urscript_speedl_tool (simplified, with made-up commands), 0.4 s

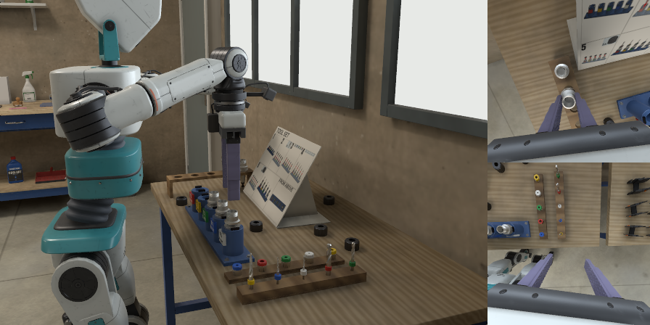R -30 289 956, 0 100 0, 15 0 -99, 80. L -74 421 1889, 0 100 0, 17 0 -99, 31. Base. Camera 580, 0 24 97, 100 1 0

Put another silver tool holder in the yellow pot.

right: speedl(in_tool([0.000, 0.000, 0.000, 0.00, 0.00, 0.00]), a=5)
right: rq_move(95)
left: speedl(in_tool([-0.033, 0.092, -0.205, 0.01, 0.00, -0.16]), a=5)
left: rq_move(253)
set_base([0.000, 0.000, 0.000])
